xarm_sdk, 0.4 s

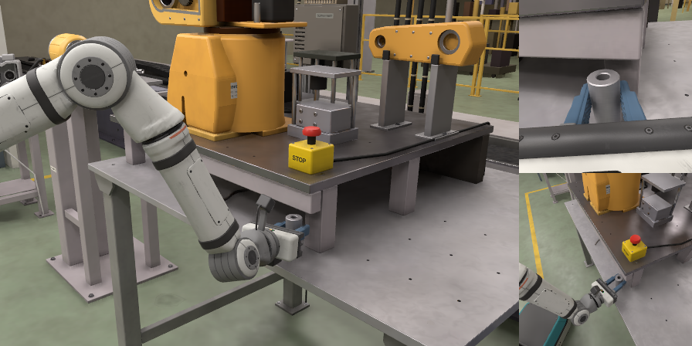R 348 -649 60, 88 -47 -12, -47 -88 0, 33. Camera -626 -639 505, 95 6 -32, 7 -100 0
arm.set_servo_cartesian([348.5, -649.2, 59.8, 179.8, -83.0, -27.9])
arm.set_gripper_position(255)

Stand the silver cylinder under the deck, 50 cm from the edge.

arm.set_servo_cartesian([425.9, -606.7, 52.6, 179.7, -83.0, -23.6])
arm.set_gripper_position(170)
